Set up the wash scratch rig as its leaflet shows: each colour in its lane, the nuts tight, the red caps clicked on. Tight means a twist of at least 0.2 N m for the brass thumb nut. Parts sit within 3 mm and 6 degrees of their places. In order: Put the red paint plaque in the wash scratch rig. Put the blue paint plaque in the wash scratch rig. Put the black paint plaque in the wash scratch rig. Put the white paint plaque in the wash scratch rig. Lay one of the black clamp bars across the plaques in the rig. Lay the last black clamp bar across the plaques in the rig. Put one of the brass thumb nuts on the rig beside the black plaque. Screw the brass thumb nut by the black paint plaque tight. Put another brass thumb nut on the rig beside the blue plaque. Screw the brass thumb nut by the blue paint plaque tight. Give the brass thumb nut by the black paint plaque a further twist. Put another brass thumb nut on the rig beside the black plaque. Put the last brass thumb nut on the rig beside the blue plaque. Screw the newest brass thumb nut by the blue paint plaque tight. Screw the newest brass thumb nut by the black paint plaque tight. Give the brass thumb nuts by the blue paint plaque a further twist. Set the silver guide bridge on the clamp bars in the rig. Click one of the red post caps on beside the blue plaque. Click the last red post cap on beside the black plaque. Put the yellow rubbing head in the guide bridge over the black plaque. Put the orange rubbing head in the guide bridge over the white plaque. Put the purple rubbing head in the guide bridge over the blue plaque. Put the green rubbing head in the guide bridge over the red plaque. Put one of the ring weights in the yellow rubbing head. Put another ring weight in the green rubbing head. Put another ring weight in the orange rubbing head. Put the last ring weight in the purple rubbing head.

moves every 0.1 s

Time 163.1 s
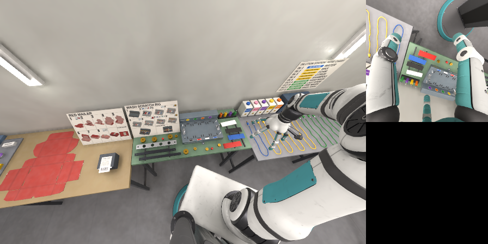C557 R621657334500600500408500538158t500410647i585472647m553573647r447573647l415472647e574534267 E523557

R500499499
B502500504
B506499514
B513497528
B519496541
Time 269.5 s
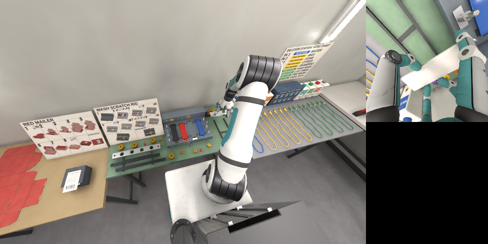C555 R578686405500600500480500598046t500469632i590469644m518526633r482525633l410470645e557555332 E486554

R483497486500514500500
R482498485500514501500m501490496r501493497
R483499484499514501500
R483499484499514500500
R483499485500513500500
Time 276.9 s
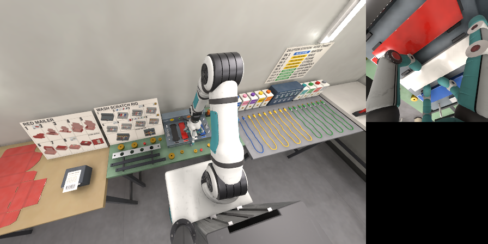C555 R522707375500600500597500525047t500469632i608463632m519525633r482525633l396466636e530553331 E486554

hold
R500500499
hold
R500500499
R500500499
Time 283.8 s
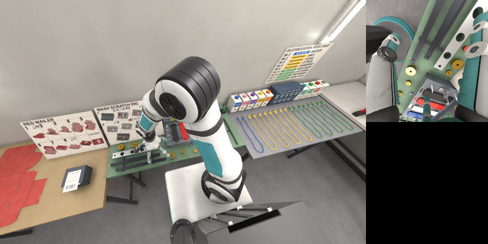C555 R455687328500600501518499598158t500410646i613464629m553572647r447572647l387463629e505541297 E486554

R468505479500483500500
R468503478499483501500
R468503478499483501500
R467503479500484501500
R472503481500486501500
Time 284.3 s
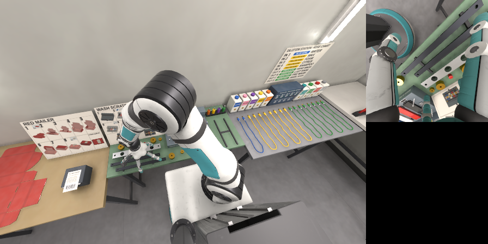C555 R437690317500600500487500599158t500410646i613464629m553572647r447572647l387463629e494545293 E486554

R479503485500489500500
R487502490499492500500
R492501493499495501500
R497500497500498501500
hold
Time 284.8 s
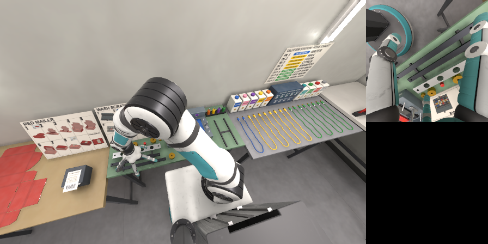C555 R431691313500600500476500597158t500410646i613464629m553572647r447572647l387463629e490548291 E486554

hold
R501501500t500502500m499499500r501499500
R501504500t500506500m497496500r503496500
R501505500t500509500m495494500r505494500
R501505500t500510500m494492499r506492499
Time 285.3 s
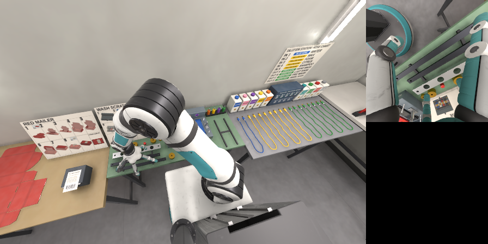C555 R431693313500600500476500597150t500418647i613464629m549567647r451567647l387463629e489549292 E486554

R501505500t500510500m494492499r506492499
R501505501t500508500m494491499r506492499
R500505501t500506500m494491500r506492500
R500505500t500505500m494491500r507492500
R501505500500499500500t500505500m493491500r507491500
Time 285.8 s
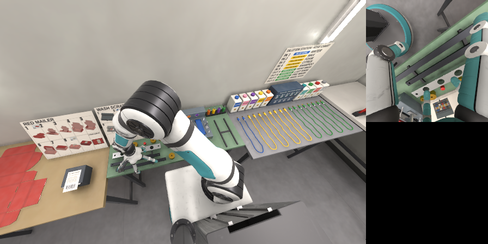C555 R431696313500600500476500597121t500429647i613464629m539554646r460555647l387463629e487551293 E486554

R501505500t500506500m493491500r507491500
R501505500t500508500m493491500r507490500
R500505500t500508500m493490500r507490500
R500506500500500501500t500508500m493490500r507490500
R501506500t500508500m493490500r507490500
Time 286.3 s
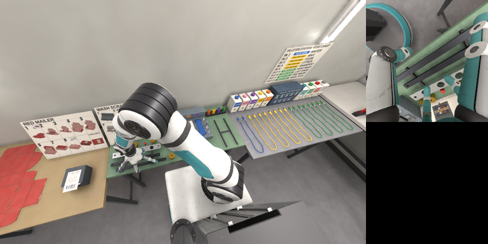C555 R430700314500600500476500597091t500440647i613464629m529540646r470541647l387463629e485553294 E486554

R501505500t500508500m493491500r507490500
R500504500t500509500m493491500r507490500
R501505499t500510500m493491500r507490500
R501505499t500511500m493491500r507490500
R502505499t500511500m493490500r507490500
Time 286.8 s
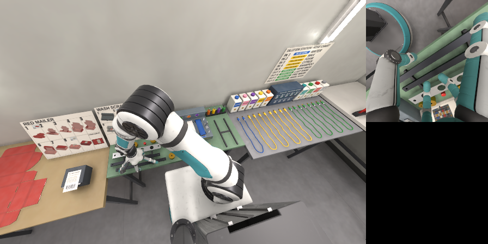C555 R430703313500600500476500597062t500453647i613464629m521529647r479528647l387463629e483554294 E486554

R502506500t500511500m493490500r507491500
R502506500t500511500m497496500r503496500
R501506500t500511500m497496500r503496500
R501505500t500512500
R501505500t500502499i499500500m499498499r502498499
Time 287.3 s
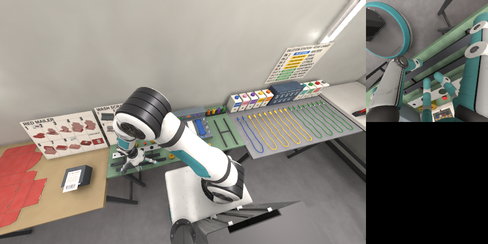C555 R431707314500600500476500597035t500472647i613464629m514520647r486519647l387463629e481557295 E486554

R501505500t500505498i497501503m496495498r504495498l501500501
R501506499t500503500i500499500m500499500r500499500l500500499
R501507499t500502500m500499500r500499500
R501507499t500506498i498500502m498497498r502497498l502501502
R500506499t500501500i500500499m501501500r499502500l498499498
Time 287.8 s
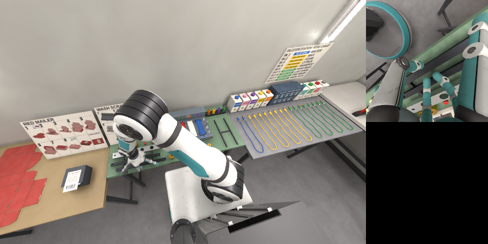C555 R431711314500600500476500597027t500477645i612463630m512516645r488516645l391465633e479559296 E486554

R500506499t500501500i500501500m499500500r501500500l497499497
R501506499t500504499i499501501m498497499r502498499l499500499
R502504500t500499501i502500499m501502501r499502501l497499497
R501503500t500500501r498502501
R501502500
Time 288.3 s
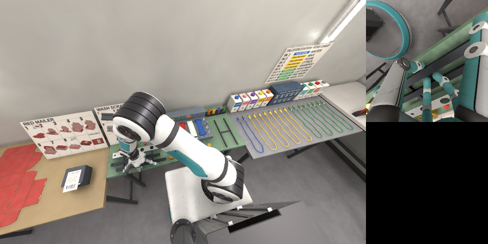C555 R430714313500600500476500597028t500477646i613464629m513518646r487518646l390464632e477561297 E486554

hold
Rl497499497
hold
Rr499502501
Rm501502501
R501500499
Rm501502501
R501501499
R501501499500500499500
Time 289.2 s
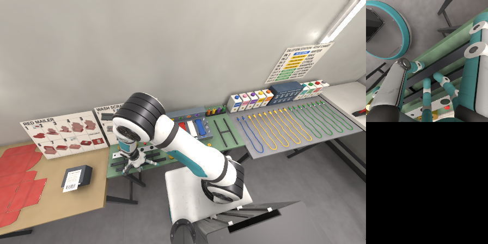C555 R430714313500600500476500597030t500477647i613464629m514519646r486519647l389464630e477562297 E486554

hold
hold
Rt500502500m500499501r501498500l499500499
Rt500505500m497496500r503496500
Rr503495500
Rt500505500m496495499r504495499l498499498
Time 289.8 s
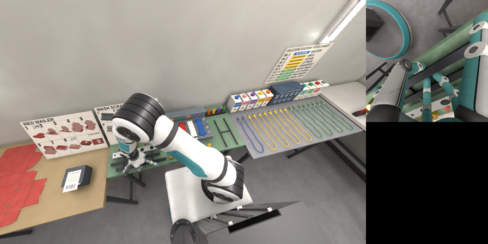C555 R430714313500600500476500597024t500481647i613464629m512516647r488516647l390464632e476562296 E486554

Rt500501500m497495500r504495500
Rm498498500r501499500
Rt500509495i498500502m496494496r504493496l499500499
Rt500518489i495501504m492488491r508488491l503501502
Rt500524484i494502505m489483487r511483487l506502505
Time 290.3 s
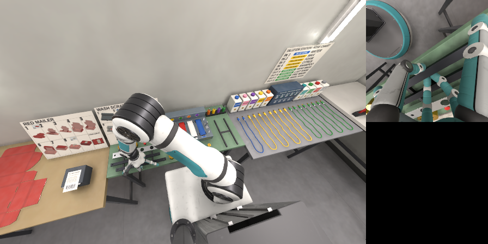C555 R430715313501600500476500597017t500483646i610464632m508513646r492513646l391465633e476562297 E486554

Rt500523485i494502505m491484489l507502506
Rt500522486i494502505r508484489l505502504
Ri494502505m493484490l503501502
Ri494502505r507483490
Ri494502504r506483490l503501502
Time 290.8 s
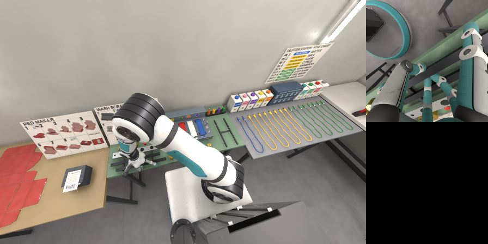C555 R430715313501600500476500597016t500483646i602467638m508513645r493513645l399467639e476562297 E486554

Ri495502504m494483490l504501503
Ri497501502l504501503
Ri497501502l502501501
Ri501500499l499500499
Rr505482489
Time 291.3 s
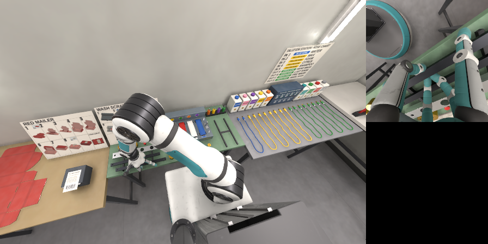C555 R430715313501600500476500597016t500483646i595469643m508513645r492513645l405469643e476562297 E486554

R502498499
R501492499i504498497m495482490
R501485500
R502477501
R504470502
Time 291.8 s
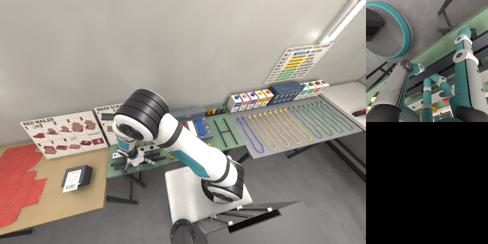C555 R431707314500600500476500597015t500483646i595469643m508513645r492513645l405469643e479558295 E486554

R508467505m496482490r504482490
R513467510
R519473515
R524480519
R528489520
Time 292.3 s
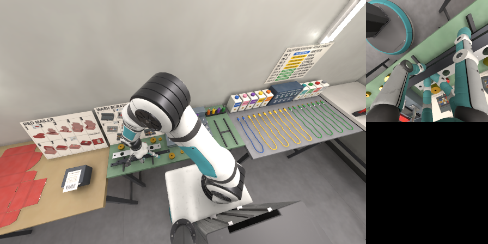C555 R440694321500600500476500597015t500483646i595469643m508513645r492513645l405469643e492548296 E486554

R530495521
R530498521500500500500m497482490r503482490
R530499521
R530499522
R531499523
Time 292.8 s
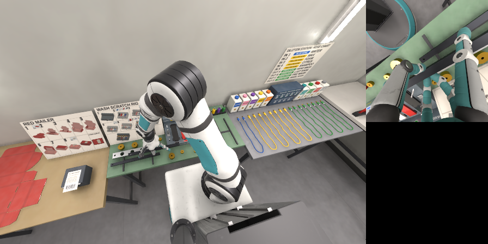C555 R456693333500600499476501597015t500483646i595469643m508513645r492512645l405469643e500545301 E486554

R532498523
R532497523m498482490r502482491
R531496522
R530497521
R531497521
